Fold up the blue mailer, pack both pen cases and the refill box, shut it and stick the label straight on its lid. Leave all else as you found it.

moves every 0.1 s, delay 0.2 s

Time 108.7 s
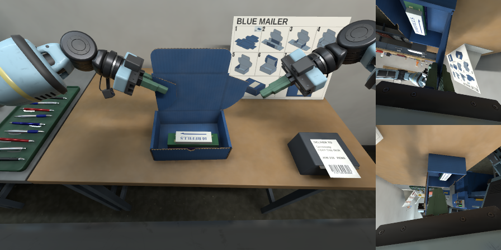C553 R551580338420559488527517405000e627546273 L482578341587550501499500600007e384554283 E499552

R494499525494507503500e487510514
R498501508498502501500
hold
R500500499
R496500500
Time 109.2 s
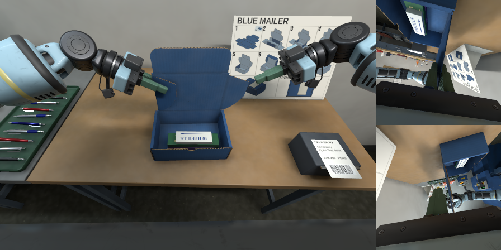C553 R549578350413550497504499400000e622549279 L482578341587550501499500600007e384554283 E499552

R478500498
R461500494500500500519
R465500484
R478500476500500500539
R482500476
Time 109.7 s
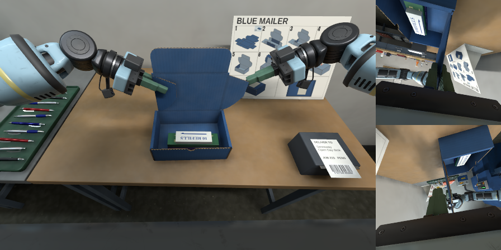C553 R538578348413550497504500400011e621549280 L482578341587550501499500600007e384554283 E499552

R476500481500500500519e502496498
R470501487e496495504
R469501491501499500500 L500500501501498500500
R481501490508499500500 L500500494508497500500
R496502488515500501497 L501501487515497500500
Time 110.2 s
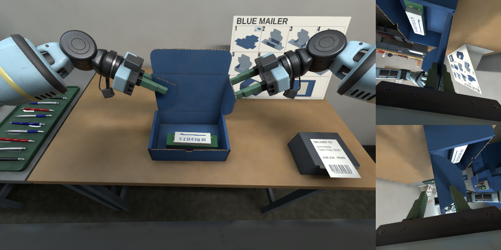C553 R527579339414550497503500400051e622548279 L482578341586550500500500600007e384554283 E499552

R502502486518501501500 L502502484518498500500
R501504486518501500500 L502503485518500500500
R500506487518500500500 L500505486518500501500
R500507487518500501497 L500507486518500501500
R500507487518500501500 L500507486518500501500
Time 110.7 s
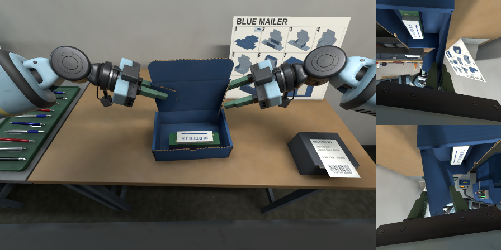C553 R522580332413549510503526403048e626550274 L482579335586548515497475597007e376555277 E499552

R501507487518500500500 L500508487518500501500
R500508488518500500500e509502486 L500509487518500500500
R500510488518500501497e508503487 L500510488518500500500
R500511489518500501500 L501510488517500500500
R500511490517500500500 L501511489517500500500
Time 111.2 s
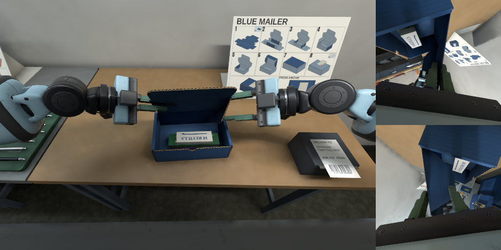C553 R523584325412540527503560420043e633553263 L482583327585540533497440580007e369555269 E499552

R500512491517500500500 L500512490518501500500
R500512492517500501500 L500511491517501500500
R500508495510500501500 L500507495510500500500
R500502498503500500500 L500503499
hold
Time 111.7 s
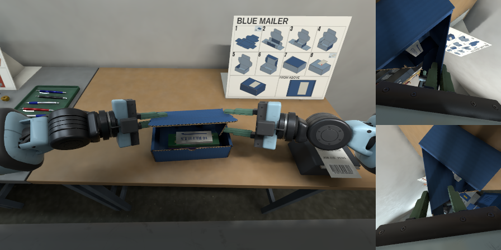C553 R523590319412528538502582443042e636557258 L483588321586529543499418557007e367566262 E499552

hold
R506496499500499500489
R513493498500498500500
R517492497500498500500
R517491497500498500500
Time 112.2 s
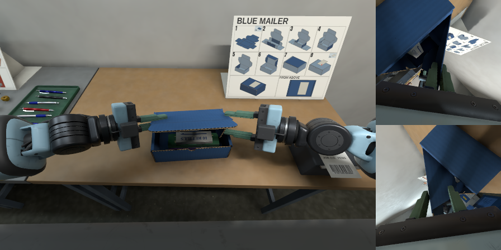C553 R524590319412528538503583444040e636558256 L483588321586528543499417556007e368566262 E499552

R516490497500498500479
R512478493500498500500
R506464489501497497490
R496466490505492488500
R487476493510488478500
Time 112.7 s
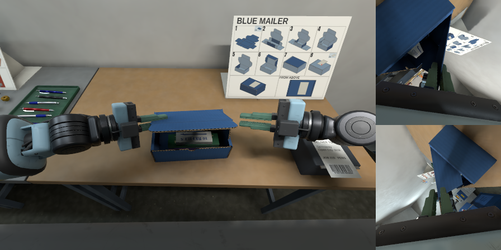C553 R533582316410528534505583445010e640558247 L483589321586529543499417556007e367566262 E499552

R483485496512487473500
R485489498512488472500
R486491499512488473500
R486491499512487473495
R486490499512486472500e470474542
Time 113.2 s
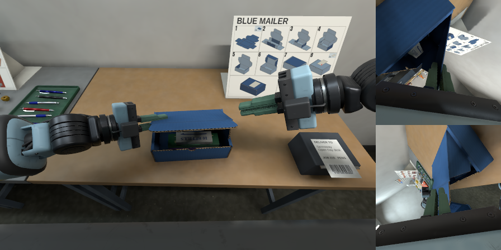C553 R527570313422557525547581465005e636549259 L483589321585529543499417556007e368566262 E499552

R486489500512487472500e466469540
R481490499512487473500e459466539
R474492497511488474500
R462497495508492483500
R449504492503497493500
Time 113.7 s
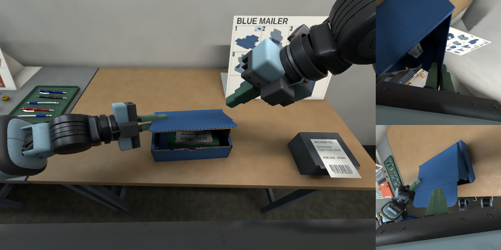C553 R519565312453584526587549499000e619535281 L483589321585529543499417556007e368567262 E499552

R443507490
R445507490e447492521
R465505493e467494511
R488502497
hold
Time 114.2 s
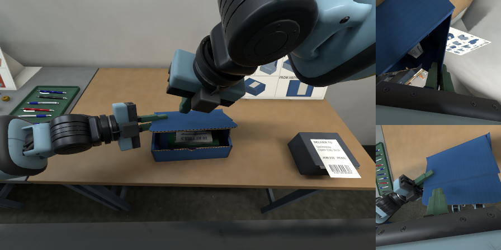C553 R493566308465589530594534508000e588526297 L483589321585528543499417556007e368567262 E499552

hold
hold
hold
R500511493
R501521485
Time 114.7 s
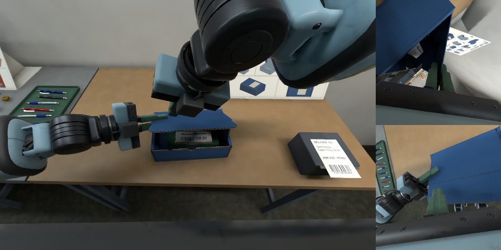C553 R489567307465589530594534508000e586526298 L483589321585528544499417556007e368567262 E499552

R501524485
R501524489
R501525494
R501527498
R500527505e500513502
